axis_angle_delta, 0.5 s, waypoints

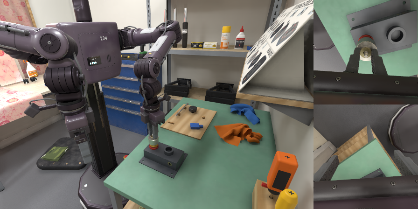R 450 -276 219, 0 0 -100, -95 31 0, 110. L 470 -3 116, 0 0 -100, 98 -19 0, 21. Camera 873 -403 534, -61 66 -44, 74 67 -4

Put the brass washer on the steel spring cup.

right position: 0.0 0.0 0.0; rotation: 0.18 -0.80 -0.58 0.7
left position: 0.0 0.0 -0.1; rotation: -0.72 0.43 -0.54 0.1; gripper: 3.6
